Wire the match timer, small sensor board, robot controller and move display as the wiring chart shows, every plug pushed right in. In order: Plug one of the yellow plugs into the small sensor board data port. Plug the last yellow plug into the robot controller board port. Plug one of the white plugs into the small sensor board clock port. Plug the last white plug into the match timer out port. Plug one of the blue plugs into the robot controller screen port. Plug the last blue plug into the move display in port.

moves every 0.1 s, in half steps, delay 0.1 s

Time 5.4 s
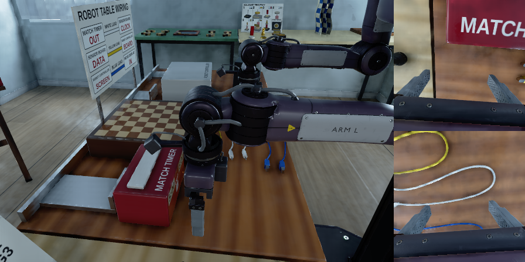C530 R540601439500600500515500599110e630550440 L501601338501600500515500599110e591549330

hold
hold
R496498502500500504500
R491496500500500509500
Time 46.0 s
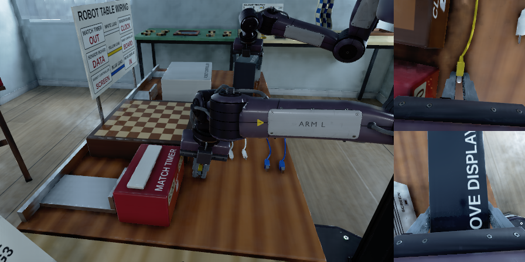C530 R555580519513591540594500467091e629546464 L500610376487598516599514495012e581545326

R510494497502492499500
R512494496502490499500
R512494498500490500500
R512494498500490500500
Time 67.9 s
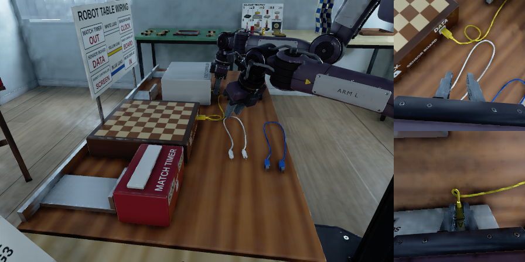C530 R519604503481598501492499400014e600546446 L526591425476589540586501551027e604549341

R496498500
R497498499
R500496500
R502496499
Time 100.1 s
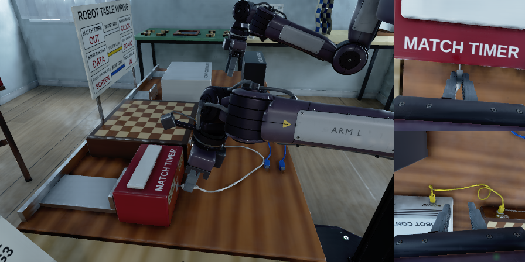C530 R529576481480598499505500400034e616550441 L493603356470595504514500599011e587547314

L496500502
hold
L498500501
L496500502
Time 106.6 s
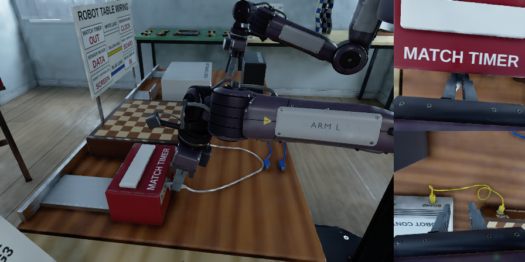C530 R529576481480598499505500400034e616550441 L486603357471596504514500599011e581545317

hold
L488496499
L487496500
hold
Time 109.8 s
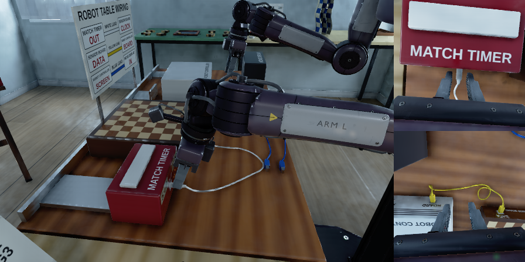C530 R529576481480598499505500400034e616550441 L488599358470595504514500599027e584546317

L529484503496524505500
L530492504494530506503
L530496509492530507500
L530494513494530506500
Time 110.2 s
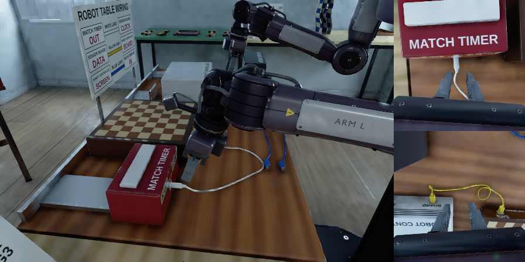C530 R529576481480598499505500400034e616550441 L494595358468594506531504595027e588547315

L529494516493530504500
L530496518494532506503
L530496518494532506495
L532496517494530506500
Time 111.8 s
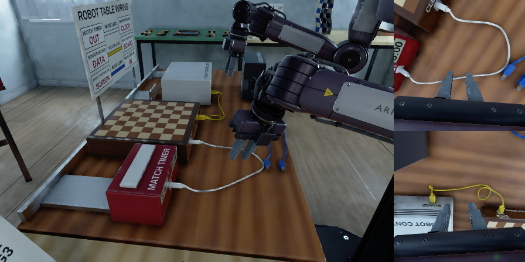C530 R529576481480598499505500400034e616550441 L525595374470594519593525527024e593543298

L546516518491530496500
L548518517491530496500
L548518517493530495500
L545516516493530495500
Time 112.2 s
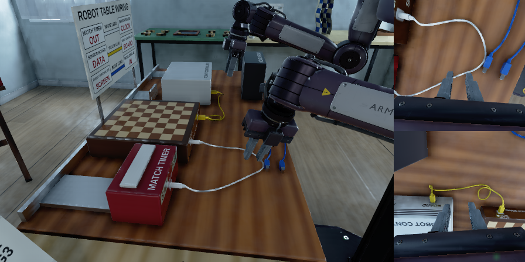C530 R529576481480598499505500400034e616550441 L535599378478596519597522503024e592543300

L543516516493526495500
L537514514494522497500
L528510510496516497500
L518506504497510499500
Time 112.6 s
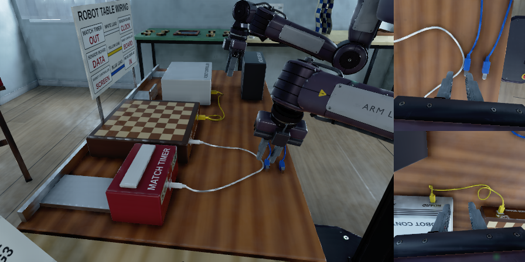C530 R529576481480598499505500400034e616550441 L544602381485597517596519481024e591544302

hold
hold
hold
hold
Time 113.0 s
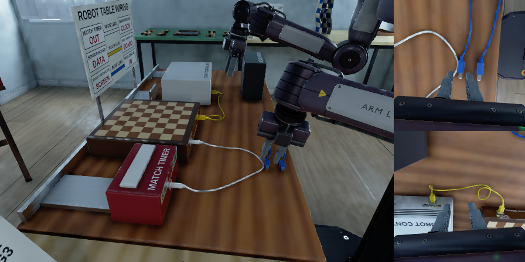C530 R529576481480598499505500400034e616550441 L546603382486598517596518477024e591544302

L502500499
L501502497497498499500
L501506497
L499508498496498500500
L500510496496498500500
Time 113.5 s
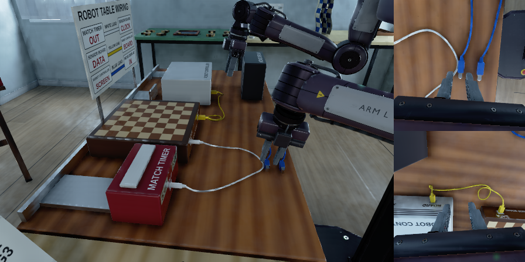C530 R529576481480598499505500400034e616550441 L546604382486598515596517477024e591544303

L501510497496498500500
L501512497496498500500
L502510499496498500500
L502510499
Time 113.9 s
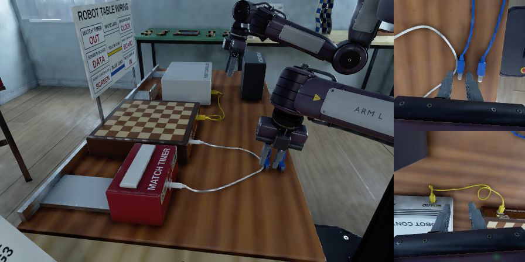C530 R529576481480598499505500400034e616550441 L546607381486598511596516478024e590545304

L502510499498498501500
L501510497
L502506499
L502504499
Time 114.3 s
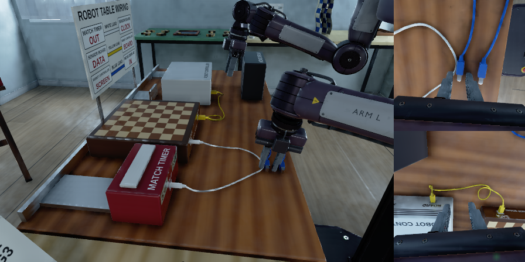C530 R529576481480598499505500400034e616550441 L546609381486599509596516479024e590544304

hold
hold
hold
L502498499500500500477
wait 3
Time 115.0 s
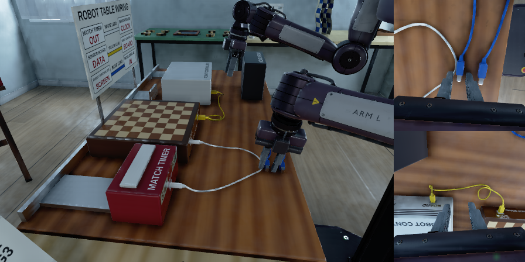C530 R529576481480598499505500400034e616550441 L546610381486599510596516479024e590544304

hold
L502502499
hold
hold
R502498495 L501486502504502503500
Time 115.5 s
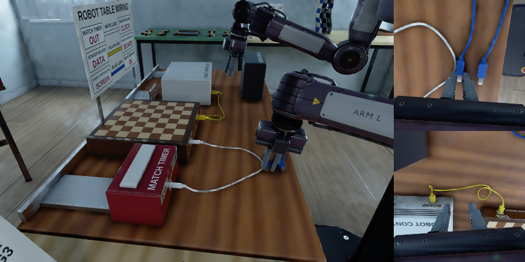C530 R529576481480598499505500400034e616550441 L546610381486599510596516479012e590544304

R503498489500498500500 L497470504507506508500
R507496483 L497456506510508510500
R506496478500496500500 L495448512514510513500
R506496477 L493454517516514516500
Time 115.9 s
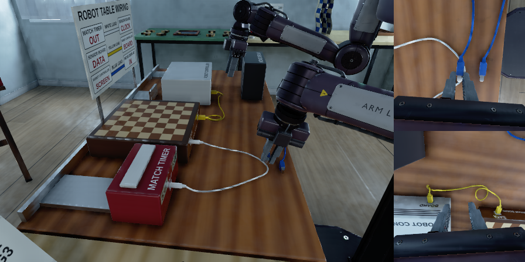C530 R530576479480598498506500400034e617550440 L545602383481597516594523476012e590543300

R506496474500496500500 L490464524517516518500
R506494474500496500500 L487470530518516520500
R506494474500496500500 L485470535519516522500
R506496474500496500500 L486472537520516521500
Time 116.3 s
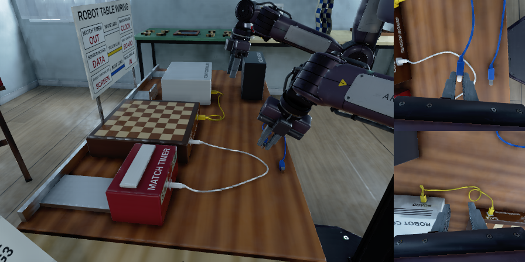C530 R531575473480598498509500400034e619551440 L542595389470590531586539469012e586537291

R507496476498496501500 L488474541519516519500
R505494475498496501500 L487478543519516519500
R504496473500496500500 L486480546520516521500
R506496474500496500500 L485482544519514522500
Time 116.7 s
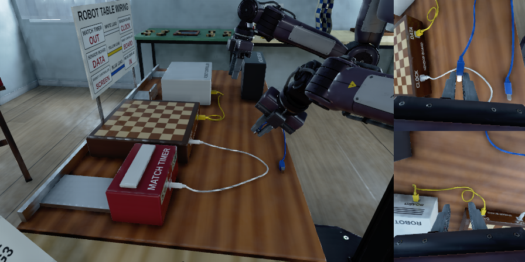C530 R532574467480598497513499401034e622551439 L539589398463579548575556466012e583532286

R506496474500496500500 L487484543518514520500
R505494472500494500500 L487486543518516520500
R506494474 L488486541518516520500
R508496473500496500500 L489490538518516520500
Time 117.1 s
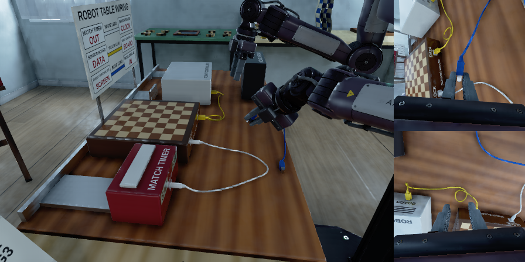C530 R532573461480598496516500401034e624551439 L536586408458566563561571466012e581532287

R508498473500496500500 L490492537520516521500
R506496474498496501500 L492492536520516521500
R506496477498496501500 L494492535518516520500
R506496474500496500500 L492490536518516520500
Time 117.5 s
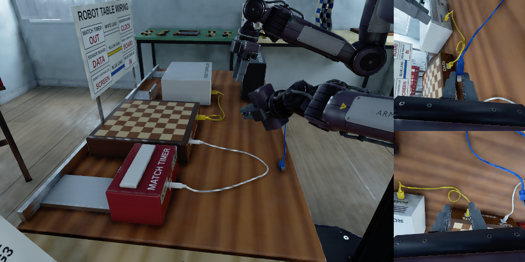C530 R533572456480598495519499402034e626551439 L533585416458549576545584471012e581534290

R506496474500496500500 L491490534518516520500
R506496474500494500500 L494490535518516520500
R507496476 L493490533518514517500
R507494476500496500500 L493492533518514517500
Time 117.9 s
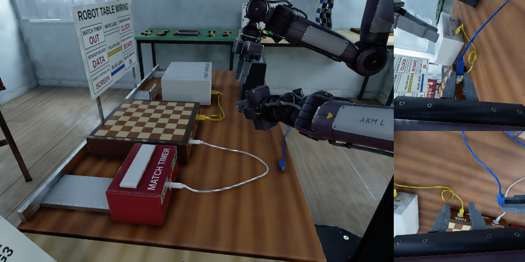C530 R534572450480598495523500403034e628551439 L531583424461531587528594479012e579536294

R506496474500496500500 L495494532518516520500
R506498474500496500500 L494492531518516520500
R506496474498496501500 L494490531518516520500
R506496477498496501500 L495490528517514518500
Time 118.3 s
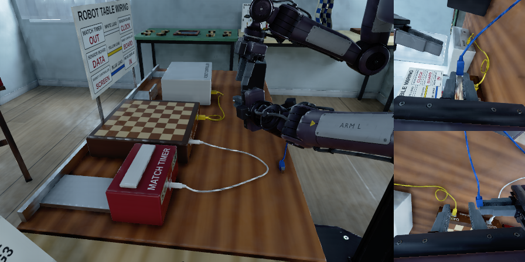C530 R535571444480598495526500403034e630551441 L529581432469513594512599490012e576538301

R504496478500496500500 L496494522515512515500
R505496484 L498496517511510512500
R503498489500498500500e501502493 L500496513507508510500
R503500494 L501498506
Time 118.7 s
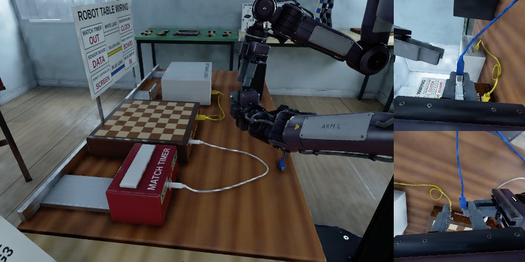C530 R536571440480598494528500404034e630551441 L528580437477500597501600500012e573539308

R503498496
hold
hold
R500502500
R499506498501500502503
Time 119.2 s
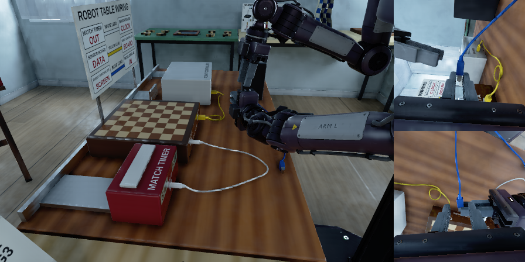C530 R536571439481598494528499404034e631551440 L528580437478499598500600501012e573539309

R499510498
R498514496500500500500
R498518496
R500518496500500500495
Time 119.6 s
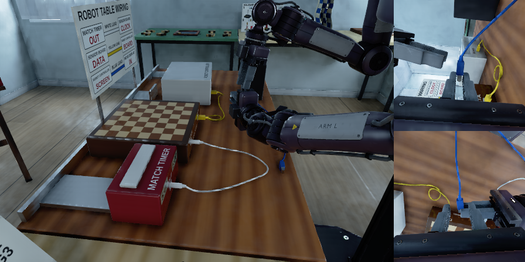C530 R535573439480598494528500404036e631551440 L528580437478499598500600501012e573539309

R500518496
R498518496
R497518499500500500504
R498516501
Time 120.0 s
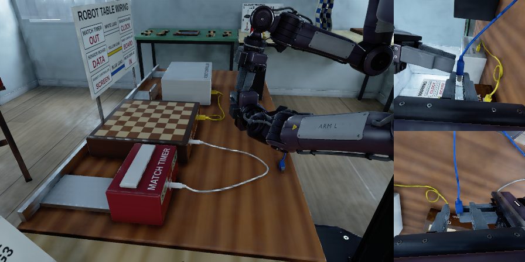C530 R535578438480598494528500404034e632551439 L528580437478499598500600501012e573539309

R500510500
R502508499
hold
hold
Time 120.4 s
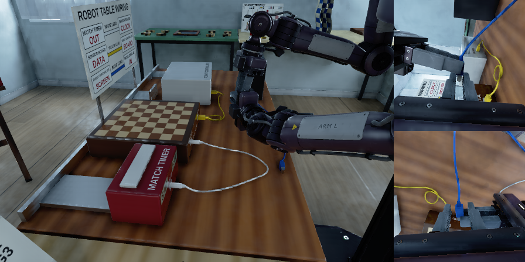C530 R534581438480598494528500404031e632551438 L528580437478499598500600501012e573539309

hold
R502498499498500501469
hold
hold
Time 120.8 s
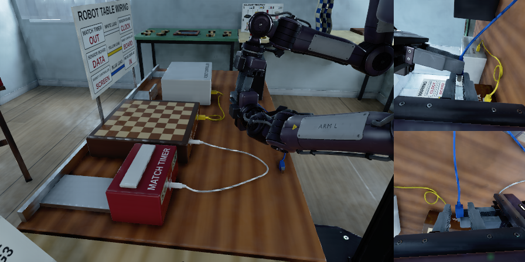C530 R534581438480598493528499404031e632551438 L528580437478499598500600501012e573539309

hold
hold
hold
hold
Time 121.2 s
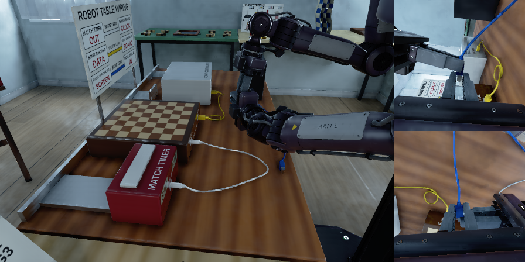C530 R534581438480598493528499404014e632551437 L528580437478499598500600501012e573539309

hold
hold
hold
L503498501500500500516
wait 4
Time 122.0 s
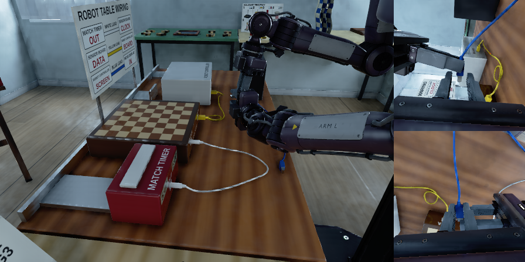C530 R534581438480598493528499404014e632551437 L528580437478499598500600501028e573539309

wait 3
R498500508 L500498487
R496500518 L501498472
R493498529 L502498458
R490498537 L503498451
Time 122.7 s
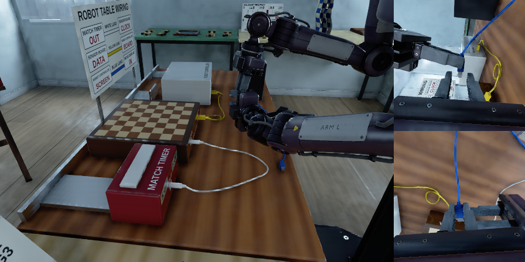C530 R533581440480598493528499404014e631551437 L528580434478500598500600500028e573539307

R490498544503506501500 L506500456498496496500
R490500549503510501500 L509502466493492492500
R490502553500512500500 L510502472491490487500
R492504552500512500500 L510504476488486482500
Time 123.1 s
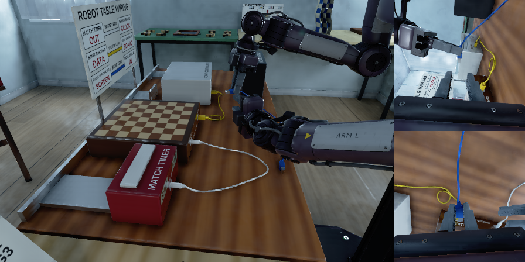C530 R531581450480598495524500403014e628551436 L529580425475503597503600498028e576536298

R494504551501512502500 L510504481487484480500
R494504551501512502500 L511502483487484480500
R496506552500512500500 L509502484485486481500
R496508552500512500500 L510504485485486481503
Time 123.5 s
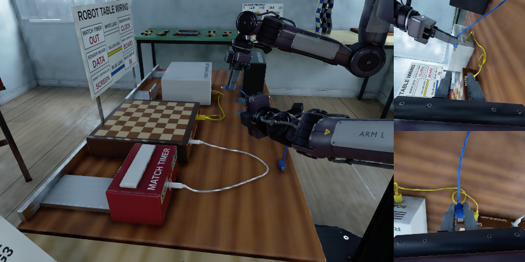C530 R529582462479598496515500401014e623551436 L531581420466517592519598489028e580535292

R494510551500512500500 L511502487487484480500
R494510551502512499500 L511502487487484480500
R495508553503512501500 L511502487486486483500
R496508552501512502500 L509502486486486483503e497494495
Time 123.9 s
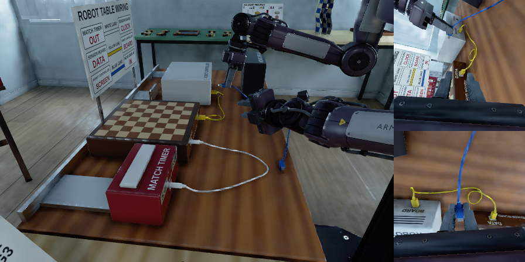C530 R527585473479598498506499400014e619551437 L533582417459533585536592482028e582534289

R495508550501512502500 L510502485485484481495
R497508549500512500500 L513502486485484481500
R498506551500510500500 L515502485487486480500
R499504553 L512502484487486480505
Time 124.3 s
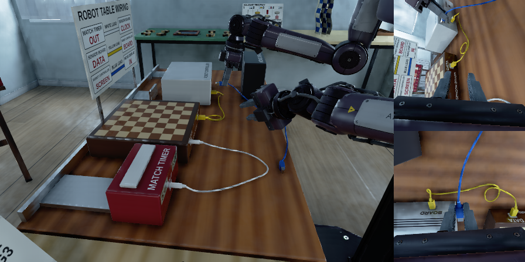C530 R526587485479598500497499400014e614550439 L535583414455548576551583477031e583533288

R501506552 L513504482485484481500
R501508552501502502500 L513506482485484481500
R501510552 L513506482487486480500
R502510549502502499500 L515506481487486480500
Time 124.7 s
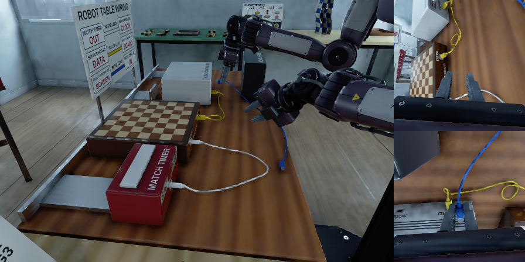C530 R526589497478598501494499400014e608549442 L537584410456563564565572475026e583534288

R502508549502502499500 L515508481485484481500
R503508553500502500500 L516508482485484481500
R504508550500502500500 L516508482487486480500
R503510548501502502500 L516510482487486480500
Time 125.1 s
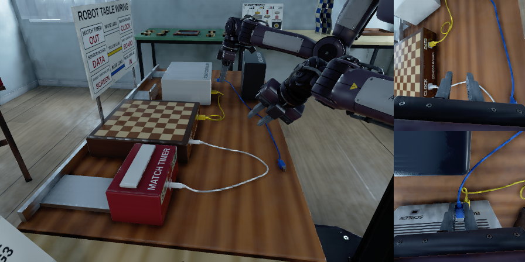C530 R526591508479598501493499400014e603547446 L540586406459575552578558477026e584536290

R503512548501502502500 L516512482485484481500
R504516546 L515512481485484481500
R504518546 L515512481485486481500
R505520547 L515512481485486481500
